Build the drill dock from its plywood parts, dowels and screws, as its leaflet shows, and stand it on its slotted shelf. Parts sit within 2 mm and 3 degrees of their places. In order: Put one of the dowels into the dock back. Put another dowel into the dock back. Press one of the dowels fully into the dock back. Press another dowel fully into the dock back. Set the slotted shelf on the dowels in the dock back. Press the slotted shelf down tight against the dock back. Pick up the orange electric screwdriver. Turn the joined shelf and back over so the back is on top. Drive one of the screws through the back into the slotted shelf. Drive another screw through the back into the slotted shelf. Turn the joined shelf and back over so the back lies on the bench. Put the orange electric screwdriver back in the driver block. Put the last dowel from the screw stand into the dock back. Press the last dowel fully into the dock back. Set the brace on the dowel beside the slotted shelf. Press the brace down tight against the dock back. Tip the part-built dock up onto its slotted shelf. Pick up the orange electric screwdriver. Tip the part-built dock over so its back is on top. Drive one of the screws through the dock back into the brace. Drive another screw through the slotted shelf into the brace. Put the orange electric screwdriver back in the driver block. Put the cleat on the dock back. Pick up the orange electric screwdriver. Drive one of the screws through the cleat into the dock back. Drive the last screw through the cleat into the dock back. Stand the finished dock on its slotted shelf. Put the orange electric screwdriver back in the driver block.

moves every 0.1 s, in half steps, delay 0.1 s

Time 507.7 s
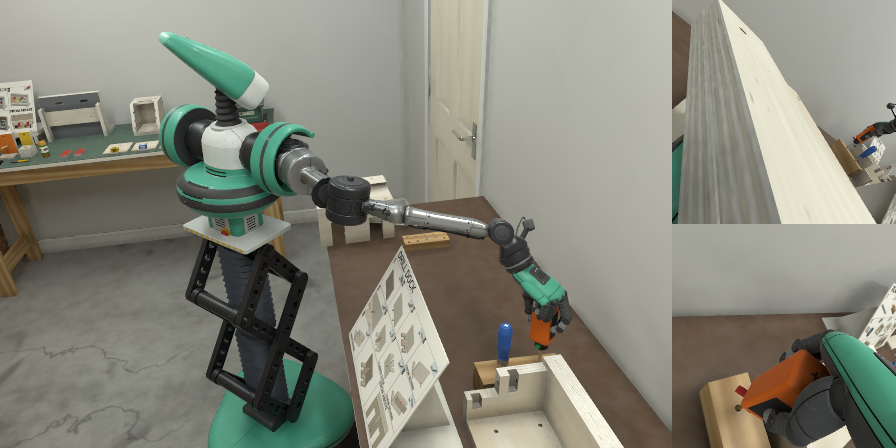C528 R595684482502600501574499433036t516522624i524574625m506573625r490543556l478542551e494627522 L499711672509505401400502491013t513470624i522442626m504442625r487443622l472445609e394686694

R493412530500496500500e478478490
R487446562500488500500e465486484
R480480592500484500500e454490481
R475498607502482501500e453490483
R474502611502480501500e460494486
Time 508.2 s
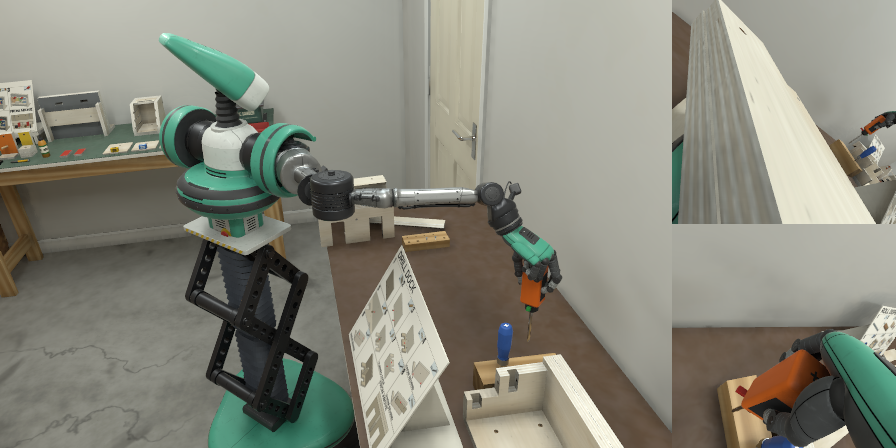C528 R591670497502600500580499440036t515522624i524574625m506573625r490543556l478542551e486622518 L499711672509505401400502491013t513470624i521442625m503442625r487443622l471445609e394686694

R475502612502480501500
R475502612502480501500
R476502610502480501500
R476502610502480501500e488500497
R475502612504480502500e496506498
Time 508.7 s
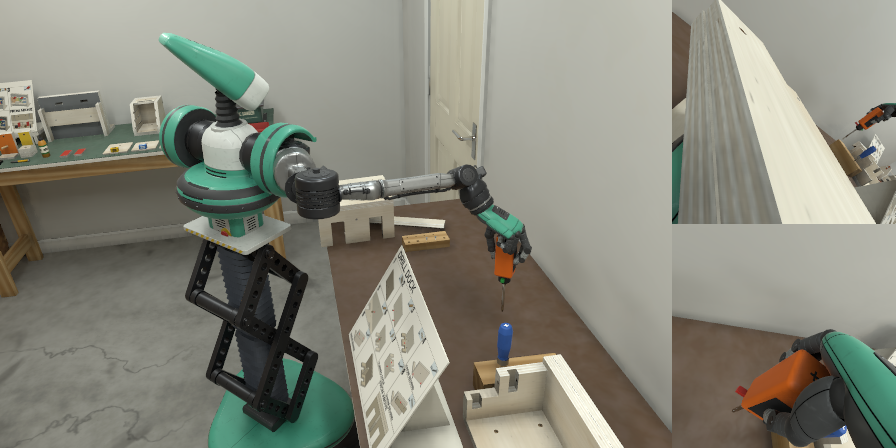C528 R584671527502600500589498455036t515522624i524574625m506573625r490543556l478542551e479619516 L499711672509504401400502491013t513470624i521442625m503442625r487443622l471445609e394686694

R475502612504480502500e500502500
R476502610502480501500e510500502
R476502610502480501500e514504502
R476500610502480501500e522502505
R474502609502482501500e527504508
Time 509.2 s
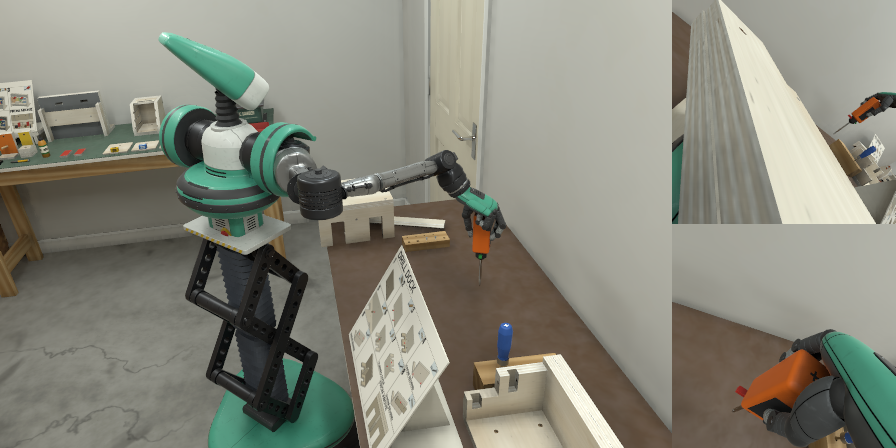C528 R578672554501600501596499471036t515522624i524574625m506573625r490543556l478542551e480619516 L499711672509505401400502491013t513470624i521442625m503442625r487443622l471445609e394686694

R474500609502482501500 Li499517493m501508497l501505498
R474500609502480501500
R474502609502480501500
R475500607502480501500e551512523
R475500607500480500500
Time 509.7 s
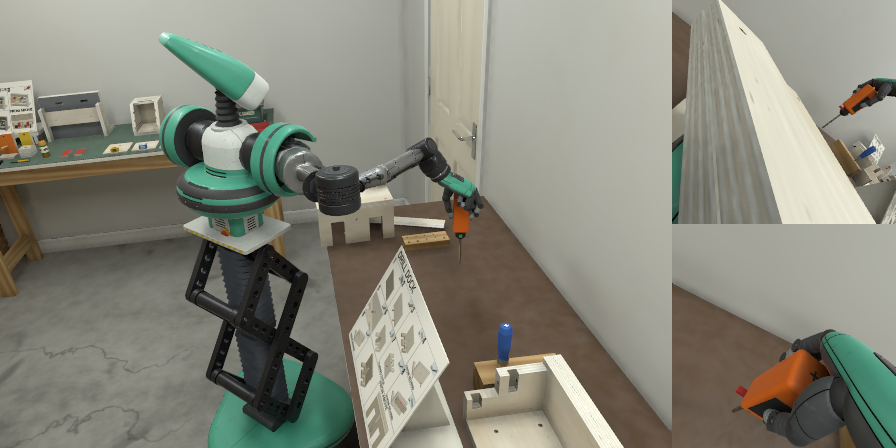C528 R570673586500600502599500490036t515522624i524574625m506573625r490543556l478542551e490620520 L499711672509504401400502491013t513470624i521443625m503442625r487443622l471445609e394686694

R475500607500480500500
R474502609502480501500
R476500610502482501500
R474500609500482500500
R475500607500480500500
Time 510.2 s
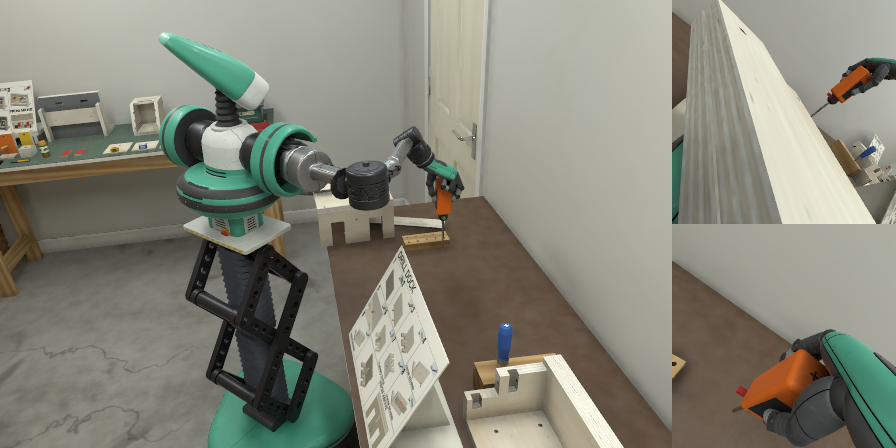C528 R564674612500600502600500506036t515522624i524574625m506573625r490543556l478542551e506623530 L499711672509504401400502491013t513470624i521443625m503442625r487443622l471445609e394686694

R475502607502480501500
R475504603502482501500
R477518589502484501500
R484532570501488498500
R489538539501492498500
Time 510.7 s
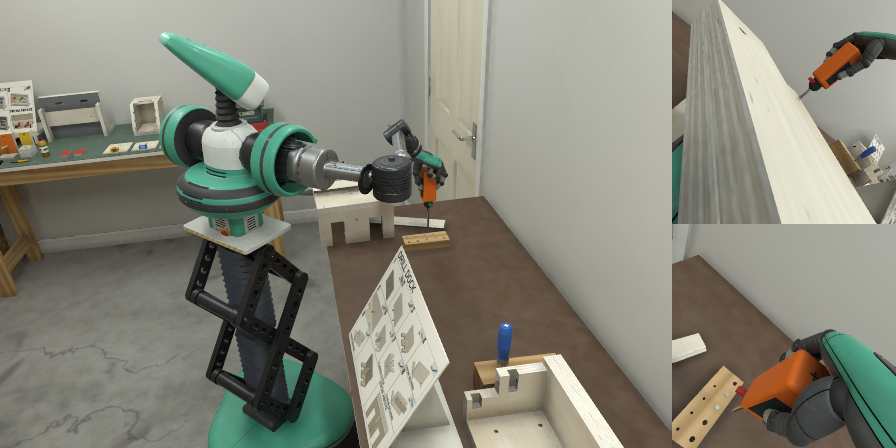C528 R557677642499600502597501524036t515522624i524574625m506573625r490543556l478542551e521628548 L499711672509504401400502491013t513470624i521443625m503442625r487443622l471445609e394686694

R495534511
R499518497
R499504497
hold
hold
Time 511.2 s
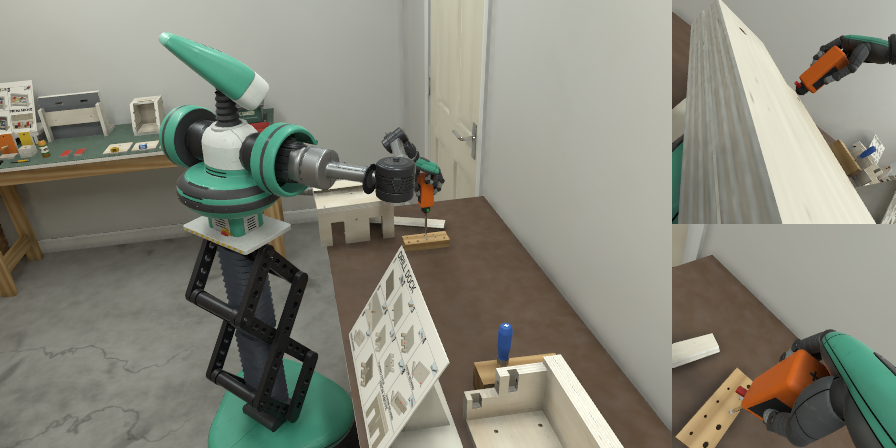C528 R556683645499600502596500526036t515522624i524574625m506573625r490543556l478542551e524630552 L499711672509504401400502491013t513470624i521443625m503442625r487443622l471445609e394686694

R502504495502500501500
R504510491504500502500
hold
R501500498
hold
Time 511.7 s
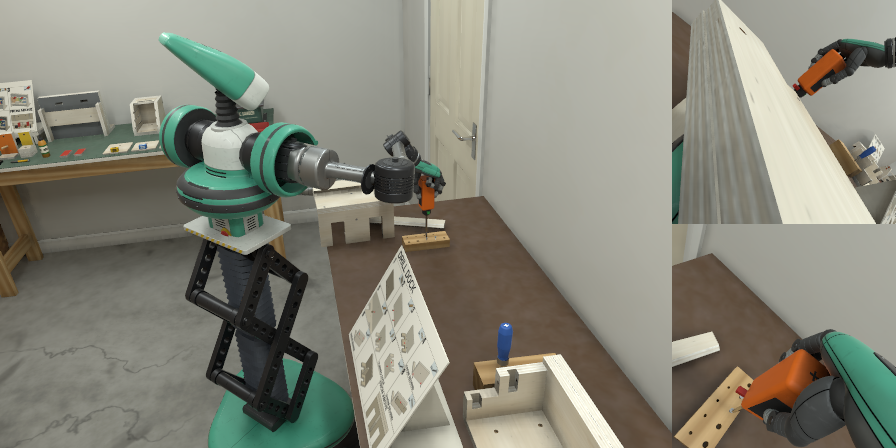C528 R557685644498600503596501526036t515522624i524574625m506573625r490543556l478542551e523630551 L499711672509504401400502491013t513470624i521443625m503442625r487443622l471445609e394686694

hold
R499500502
R501504503 Lt502464484i499516493m501509496
R500506500
R498506499
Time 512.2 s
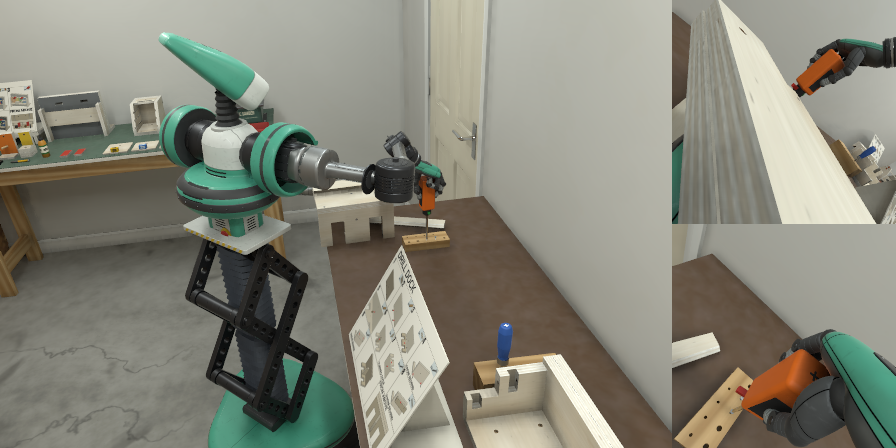C528 R557686645499600504596500526036t515522624i524574625m506573625r490543556l478542551e523630551 L499711672509504401400502491013t513470624i522443625m503442625r487443622l471445609e394686694

R498508499
hold
hold
hold
hold
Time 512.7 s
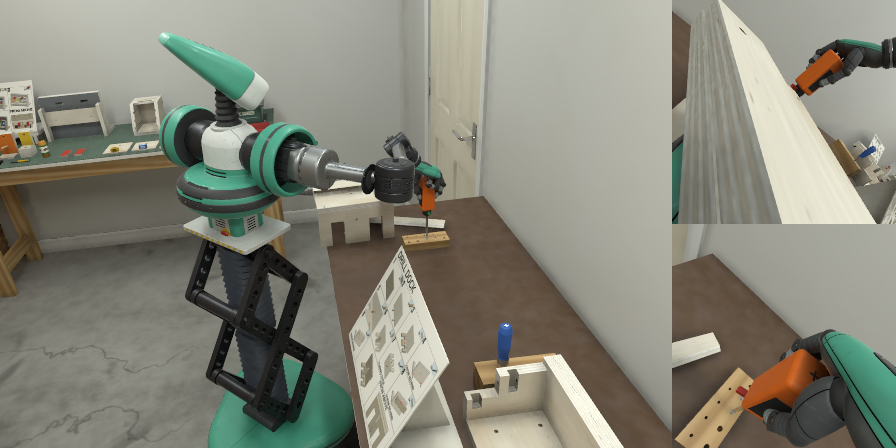C528 R557686645499600504596500526036t515522624i524574625m506572625r490543556l478542551e523630551 L499711672509504401400502491013t513470624i522442625m503442625r487443622l471445609e394686694

hold
R499504497
hold
hold
hold
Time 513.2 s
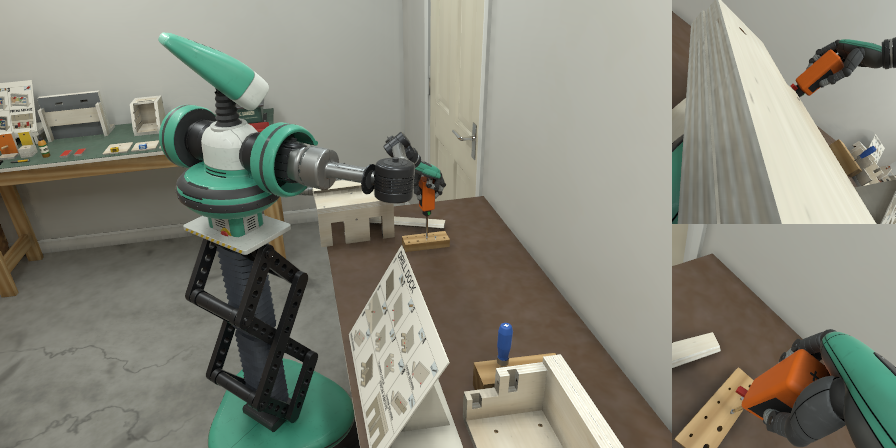C528 R557686645499600504596500526036t515522624i524574625m506572625r490543556l478542551e523630551 L499711672509504401400502491013t513470624i522442625m503442625r487443622l471445609e394686694

R498490499
R500474500
R502456501
R500448500
R498452499
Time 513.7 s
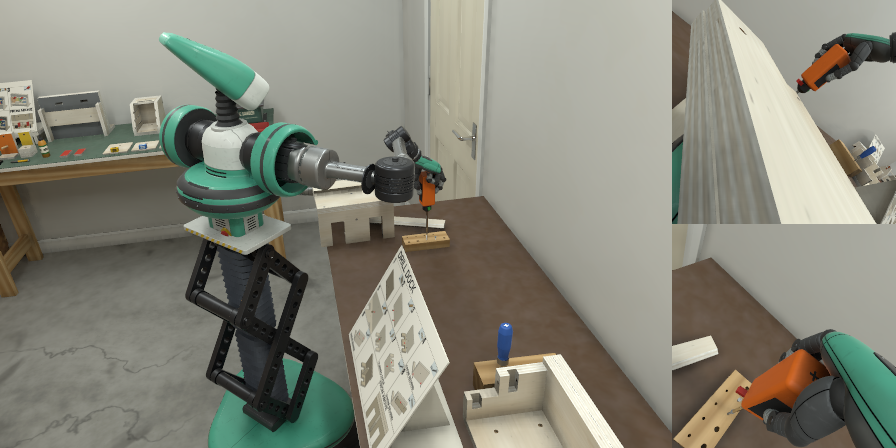C528 R557680645499600504596500526036t515522624i524574625m506572625r490543556l478542551e523630551 L499711672509504401400502491013t513470624i522443625m503442625r487443622l471445609e394686694

R498462499
R500476500
hold
hold
hold
R489484515
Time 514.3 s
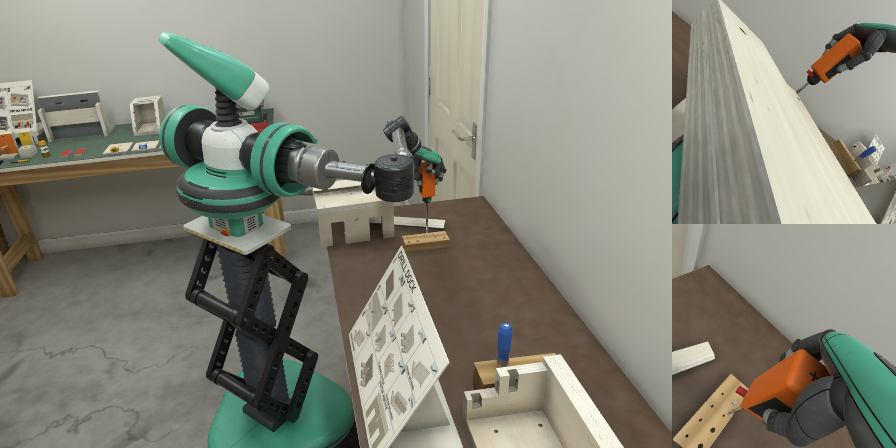C528 R557674645498600503596501526036t515522624i524574625m506572625r490543556l478542551e523629551 L499711672509504401400502491013t513470624i522443625m503442625r487443622l471445609e394686694

R479468532
R468452551500498500500
R459444565500496500500e528492563 Li498515494r501506498l503505498
R452438572e529488577
R451436574501498498500
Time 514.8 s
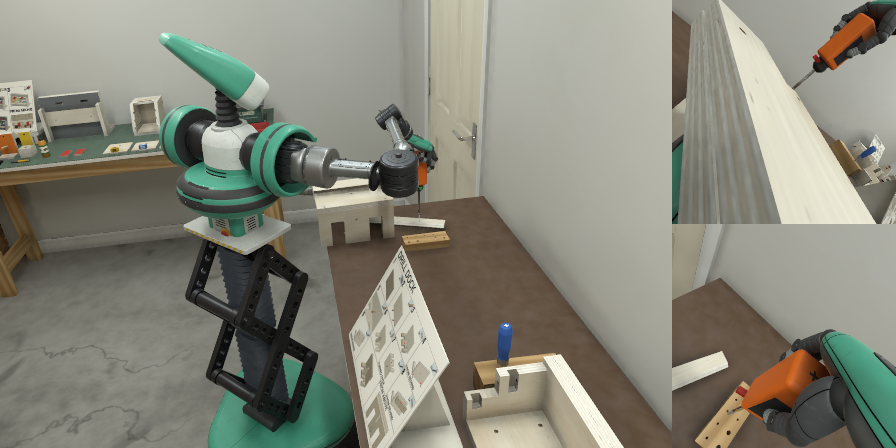C528 R550666655498600504596501528036t515522624i524574625m506572625r490543556l478542551e527629561 L499711672509505401400502491013t513470624i522443625m503442625r487443622l471445609e394686694

R448438575501496498500
R448436575500496500500 Li499516493l502505498
R445438576500496500500
R445440576
R444442575500496500500
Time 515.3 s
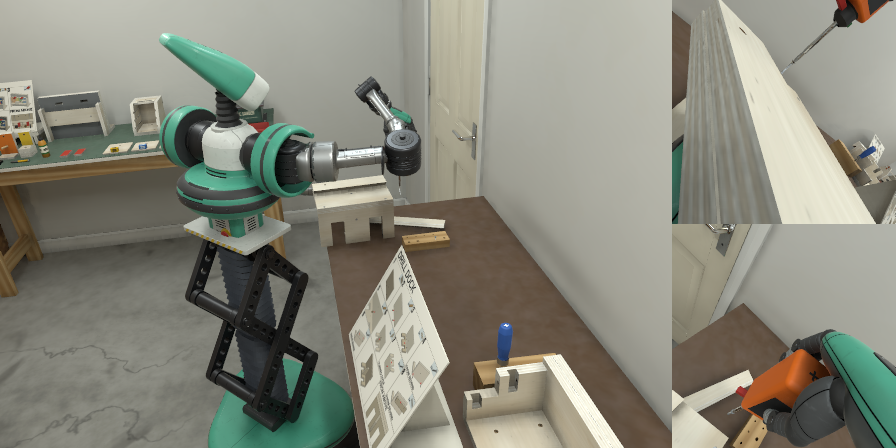C528 R536649675499600503595500531036t515522624i524574625m506572625r490543556l478542551e532625585 L499711672509504401400502491013t513470624i521443625m503442625r487443622l472445609e394687694

R442442575e484450583 Le498496504
R443442573503496499500e476426572
R444446569e469422563
R453482555501498498500e474456552
R465518539500498500500
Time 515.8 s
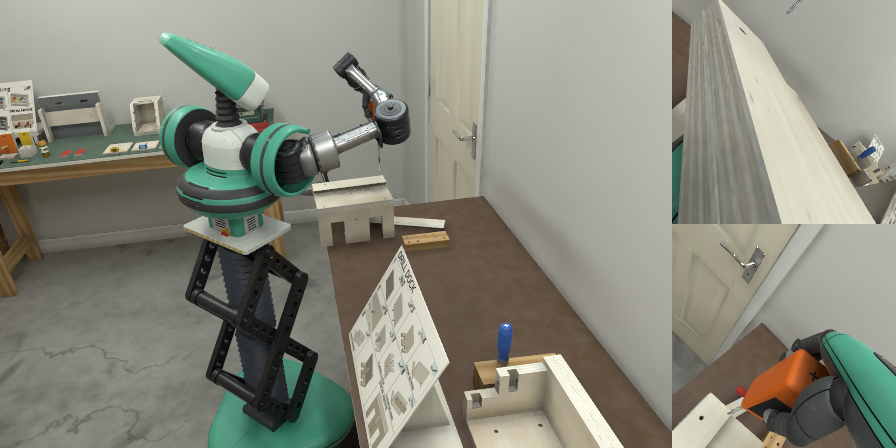C528 R521635695498600503594500534036t515522624i524574625m506572625r490543556l478542551e527610608 L499711672509504401400502491013t513470624i521443625m503442625r487443622l472445609e394686694

R483536519
R494532504
R499518497 Lr501506497l501505498
hold
R499498497
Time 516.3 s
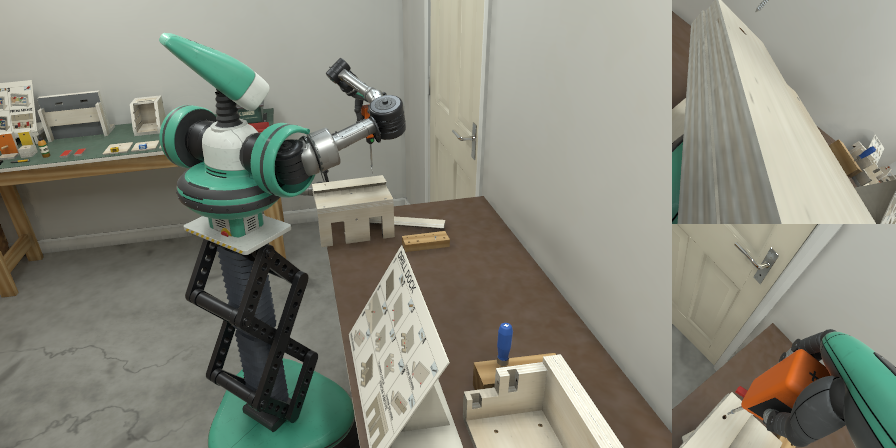C528 R516641700498600503594501535036t515522624i524574625m506572625r490543556l478542551e525611613 L499711672509504401400502491013t513470624i521443625m503442625r487443622l472445609e394687694

hold
hold
R498504499
R497510497
R495512496
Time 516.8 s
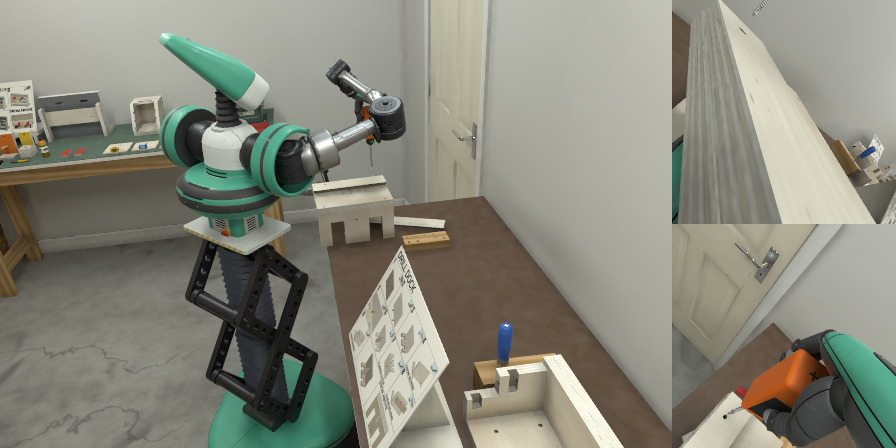C528 R516643700498600503594501535036t515522624i524574625m506572625r490543556l478542551e525611612 L499711672509504401400502491013t513470624i521443625m503442625r487443621l471445609e394687694

R497510497
hold
R498500499
hold
Ri497483496
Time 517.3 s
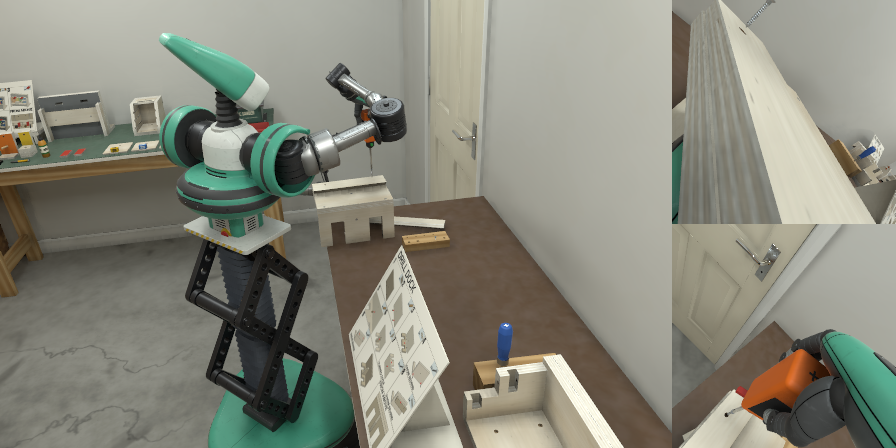C528 R515645700498600503594500535036t515522624i524574625m506572625r490543556l478542551e526613612 L499711672509504401400502491013t513470624i521443625m503442625r487443621l471445609e394687694

hold
hold
R499502497
R496508498
R496510498
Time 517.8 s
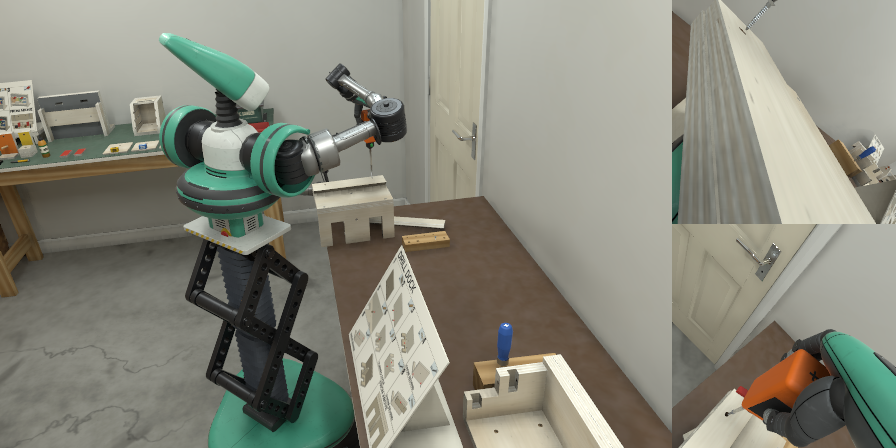C528 R515646700498600503594500535036t515522624i523574625m506572625r490543556l478542551e526613612 L499711672509504401400502491013t513470624i521443625m503442625r487443621l471445609e394687694

R498510499502498501500
R501512498
R501510498500500500500
hold
R498498499
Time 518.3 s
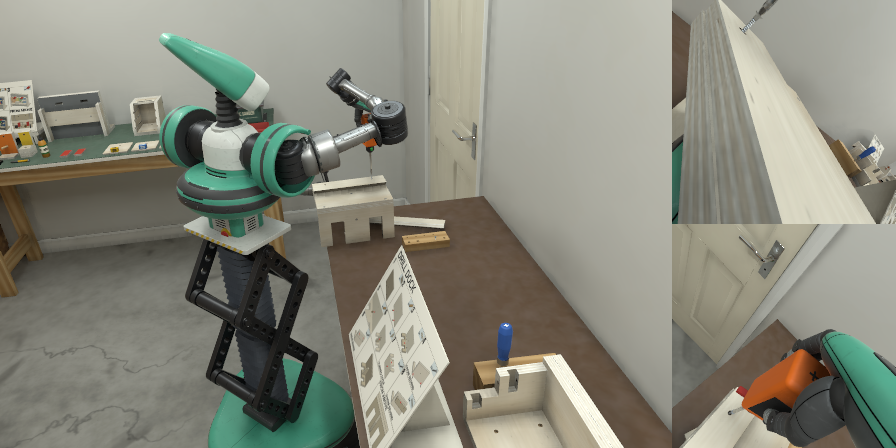C528 R515649700498600504594501535036t516522624i523574625m506572625r490543556l478542551e526614611 L499711672509504401400502491013t513470624i521443625m503442625r487443621l471445609e394687694

Lm501510495r501505498l501505499
hold
R498498499t502534487
R498500504
R499500506
R500500504
R499498502
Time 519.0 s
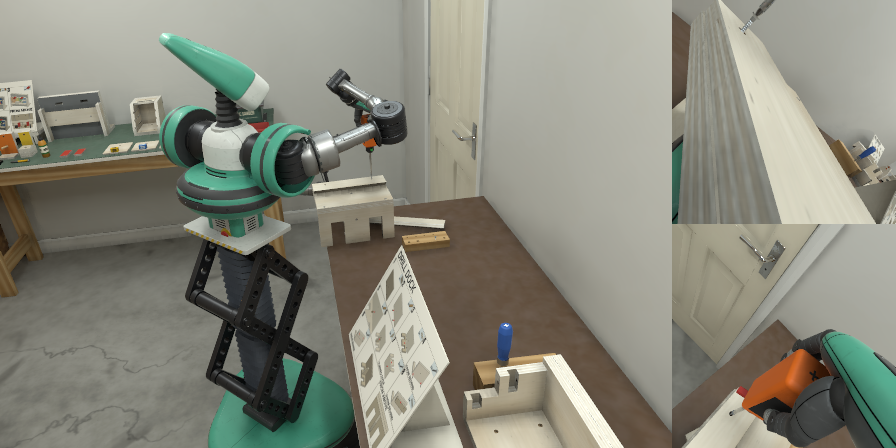C528 R515649700498600504594501535036t515522624i523574625m506572625r490543556l478542551e526615612 L499711672509504401400502491013t513471624i521443625m503443625r487443621l471445609e394687694

hold
hold
hold
hold
R498496499
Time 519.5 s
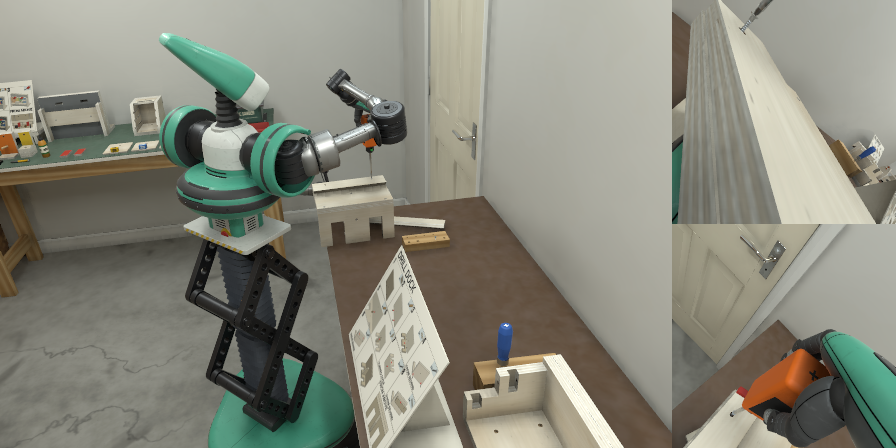C528 R515650701498600504594501535036t515522624i523574625m506572625r490543556l478542551e526615612 L499711672509504401400502491013t513471624i521443625m503443625r487443621l471445609e394687694

R497496501502500501500
Rt501534488
hold
hold
R499498502503500499500
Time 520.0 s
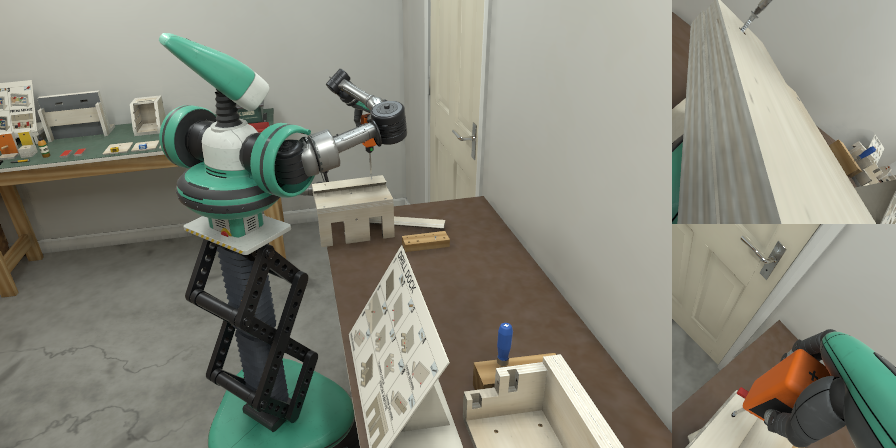C528 R515649701498600504594501535036t514522624i523573625m506573625r490543556l478542551e526615612 L499711672509504401400502491013t513471624i521443625m503443625r487443621l471445609e394687694

hold
hold
hold
hold
R499498502502500501500
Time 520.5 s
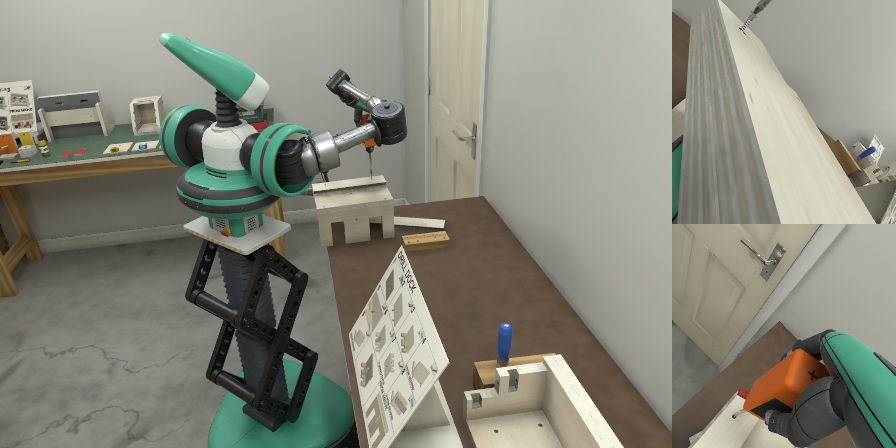C528 R515650702498600505594500535036t513522624i522573625m506573625r490543556l478542551e526615612 L499711672509504401400502491013t513471624i521443625m503443625r487443621l471445609e394687694

R498498504504500500500 Ll502504498
R498498504
R500498500502500501500t504534488i499484496
Ll502505498
hold
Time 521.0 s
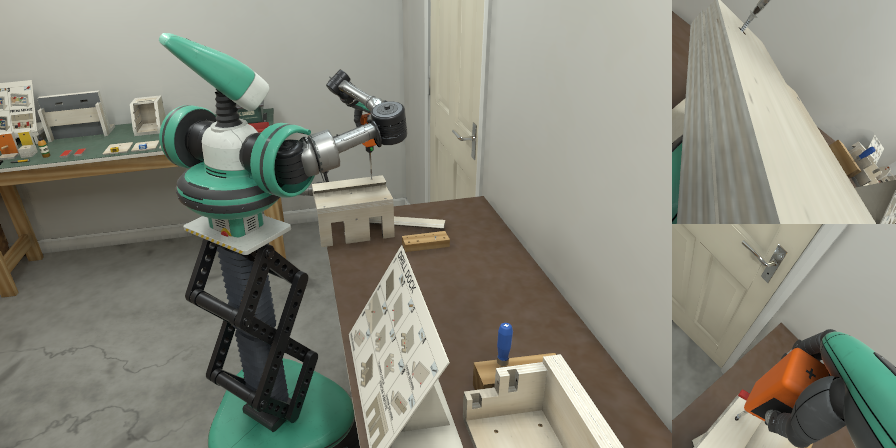C528 R515650702497600507594500535036t513522624i523573625m506573625r490543556l478542551e526615612 L499711672509504401400502491013t513470624i521443625m503443625r487443621l471445609e394687694

hold
R498496495503500499500
R501496489504498500500
R501496489505486502500
R501498492505474502500
R501498494502468501500
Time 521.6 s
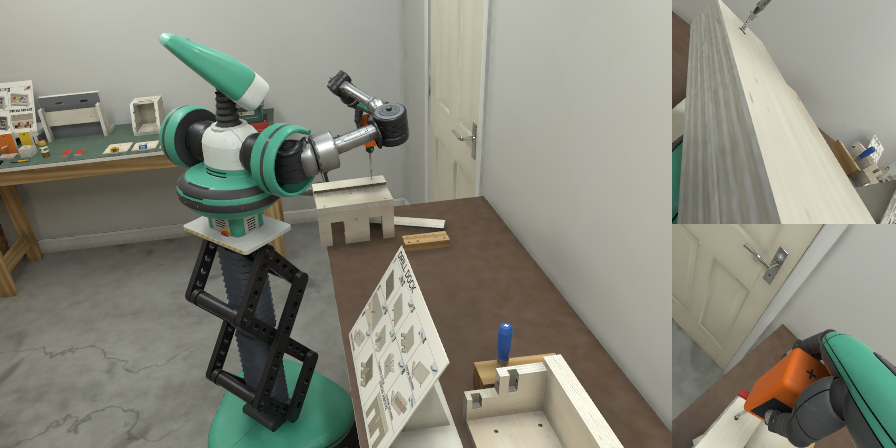C528 R515650701496600509592500539036t514522624i523573625m506573625r490543556l478542551e527616609 L499711672509504400400502491013t513470624i521443625m503443625r487443621l471445609e394687694

R502498496500466500500
R500498500502466501500
R500498500502468501500
R500496500500468500500
R499496497500466500500t505534488
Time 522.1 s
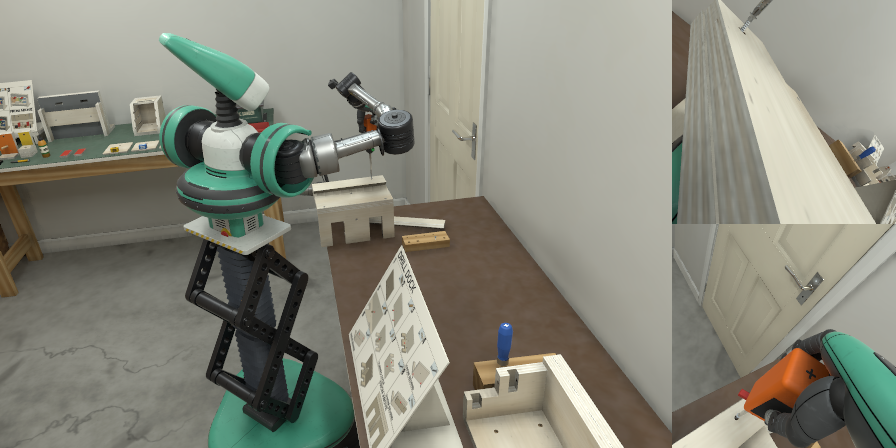C528 R515650701493599509576499565036t514522624i523573625m506573625r490543556l478542551e530618601 L499711672509504401400502491013t513470624i521443625m503443625r487443621l472445609e394687694

R498498499502466501500
R500498500501468503500
R500498500499468502500
R501498498500468500500
R500498500502468501500
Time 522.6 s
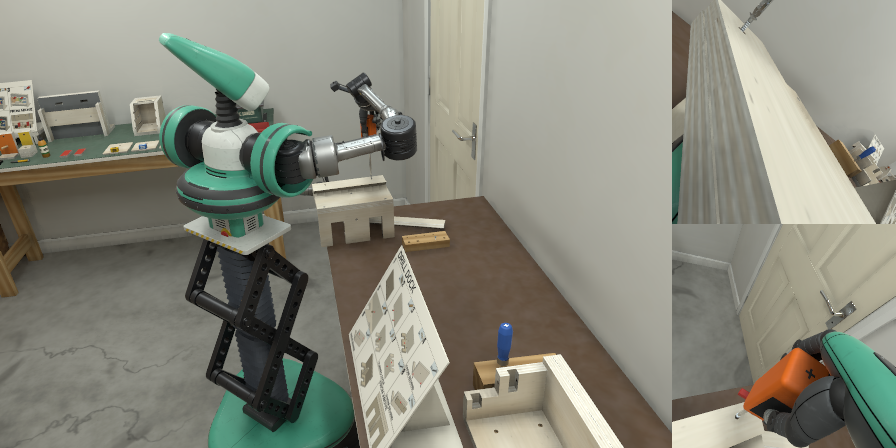C528 R515650701490599506552500585036t515522624i523573625m506572625r490543556l478542551e531620596 L499711672509504401400502491013t513471624i521443625m503443625r487443621l472445609e394687694

R500498500502468501500
R500498500500468500500
R500498500499470502500 Lm502510495l501505499
R498498499501480503500
hold
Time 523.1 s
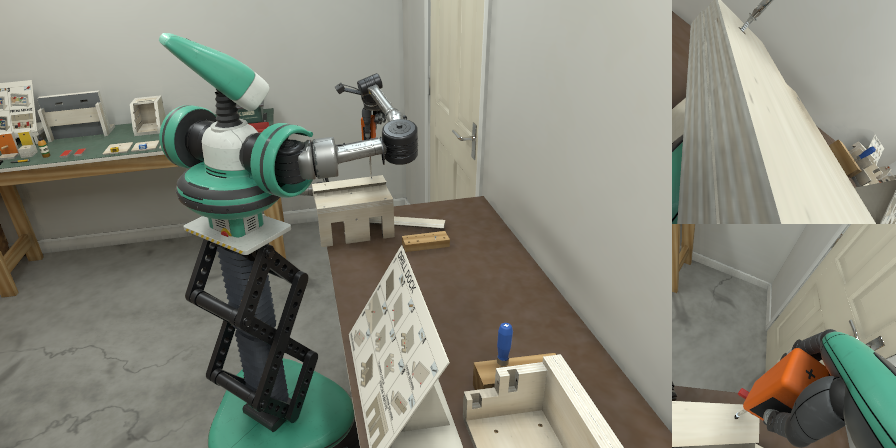C528 R515650701489599503524499597036t515522624i523573625m506572625r490543556l478542551e531623594 L499711672509504401400502491013t513470624i521443625m503443625r487443621l471445609e394687694

hold
hold
hold
hold
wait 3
R498496499
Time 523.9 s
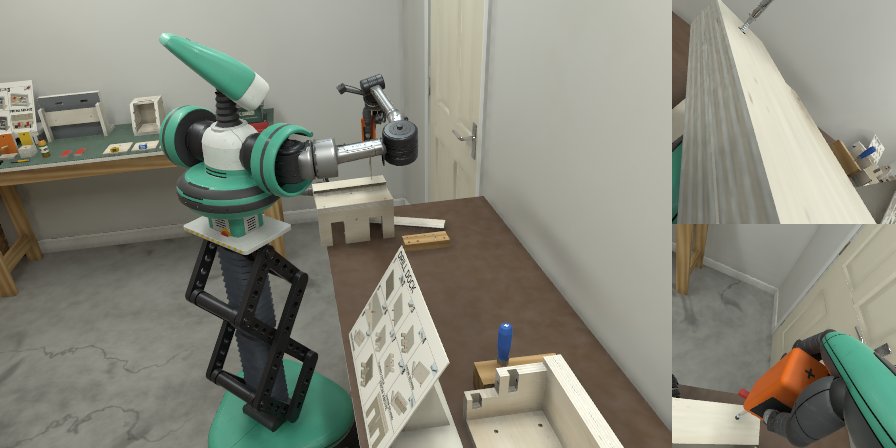C528 R515650701488599504521499598036t515522624i523573625m506572625r490543556l478542551e531623594 L499711672509504401400502491013t513471624i521443625m504443625r487443621l471445609e394687694

R499496502
hold
hold
hold
R499494502
hold
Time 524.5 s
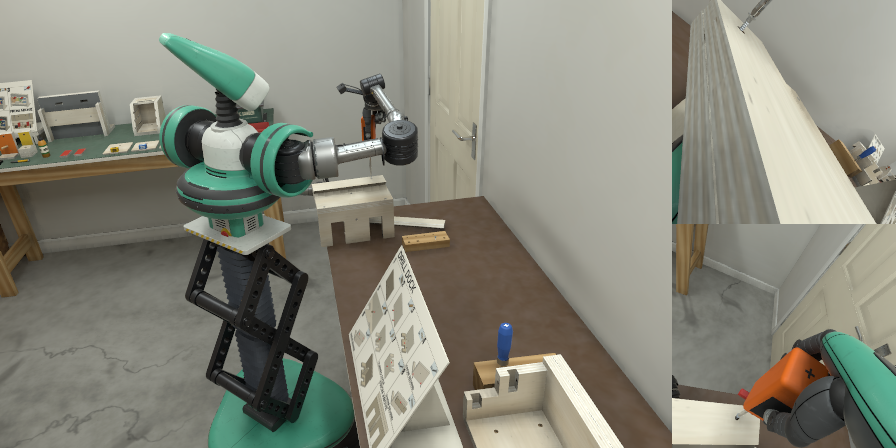C528 R515650701488599504521499598036t515522624i523573625m506572625r490543556l478542551e531623594 L499711672509504401400502491013t513471624i521443625m504443625r487443621l471445609e394687694

R499496502
hold
hold
hold
R499496497
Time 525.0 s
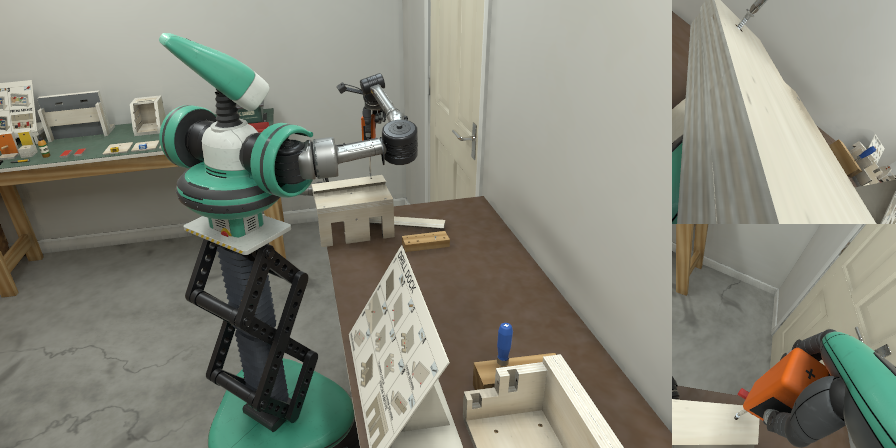C528 R515649702488599504521499598036t515522624i523573625m506572625r490543556l478542551e531623595 L499711672509504401400502491013t513471624i521443625m504443625r487443621l471445609e394687694

R500496496
R502496495
R503496493
R501498494
R501498494
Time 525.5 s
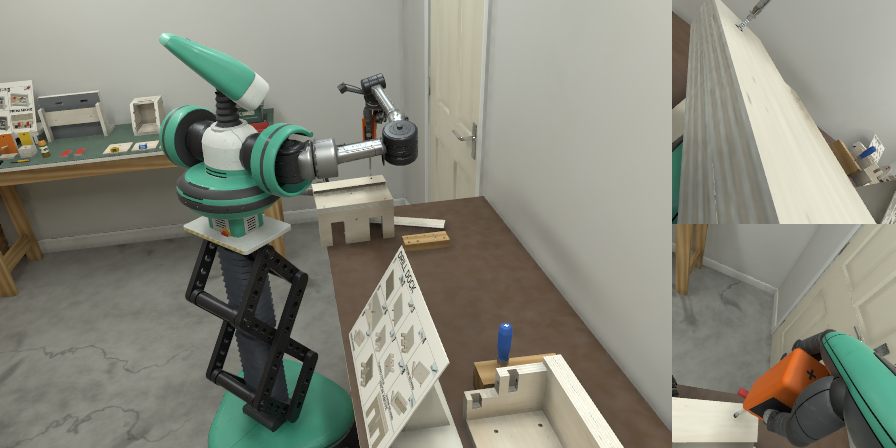C528 R516649701488599504521499598036t515522624i523573625m506572625r490543556l478542551e531623594 L499711672509504401400502491013t513471624i521443625m504443625r487443621l471445609e394687694

Ll503505498
hold
R498496499498500499500
Rt502534488
hold
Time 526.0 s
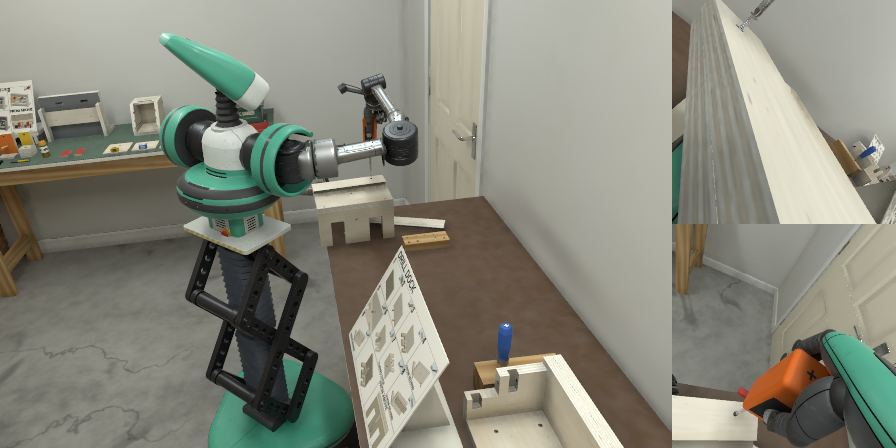C528 R516649700488599503521499598036t515522624i523573625m506572625r490543556l478542551e531623593 L499711672509504401400502491013t513470624i521443625m504443625r487443621l472445609e394687694

hold
R499498497
R498498495
hold
hold
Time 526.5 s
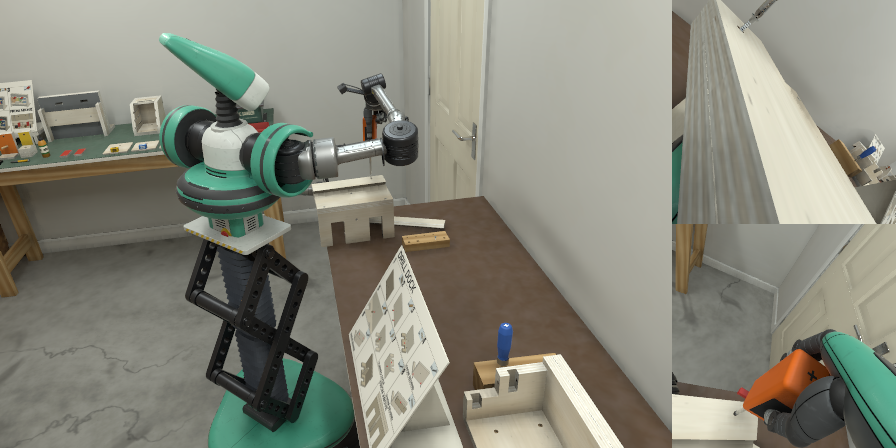C528 R516649700489599503521499598036t514522624i523573625m506572625r490543556l478542551e531623593 L499711672509504401400502491013t513470624i521443625m504443625r487443621l472445609e394687694

hold
R499498502
R498498504498500499500
R497498503497500497500
R497496503497500497500
R497496503
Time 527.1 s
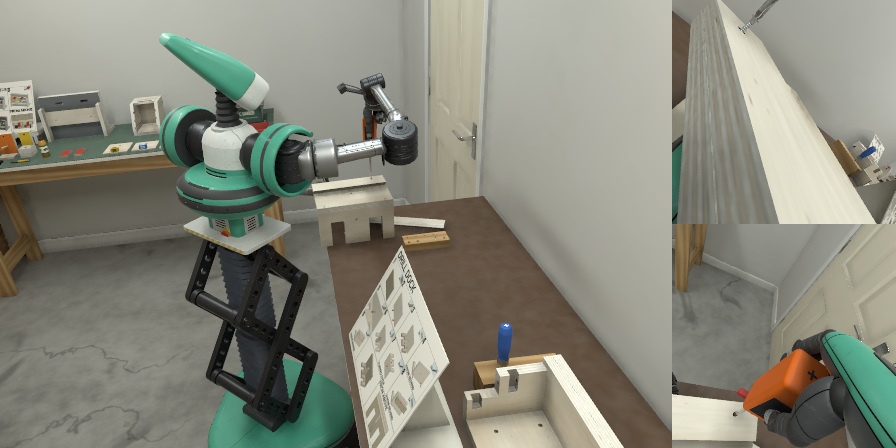C528 R516649700490599502521500598036t514522624i523573625m506572625r490543556l478542551e531623594 L499711672509504401400502491013t513470624i521443625m504443625r487443621l472445609e394687694

R497498503498500499500
hold
hold
hold
R500502500
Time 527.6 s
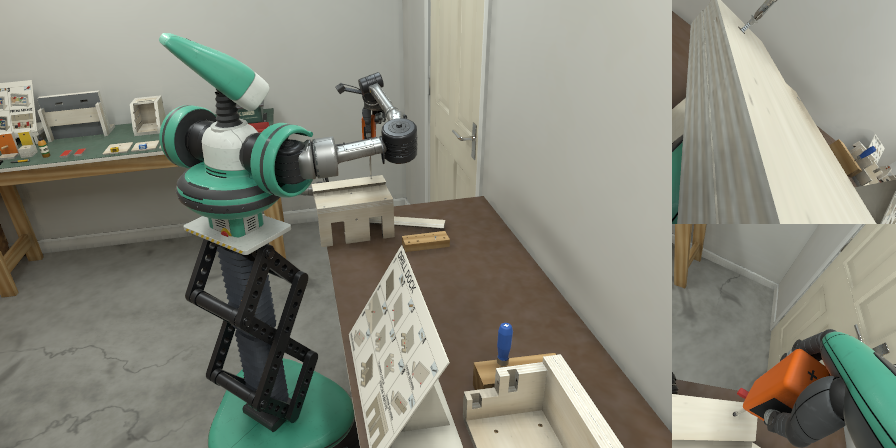C528 R516650701491600501521501598036t514522624i523573625m506572625r490543556l478542551e531622596 L499711672509504401400502491013t513470624i521443625m504443625r487443621l472445609e394687694

R501508503498500499500
R502510505496500500500
R501508507
R502510505497500501500
R502512505497500503500
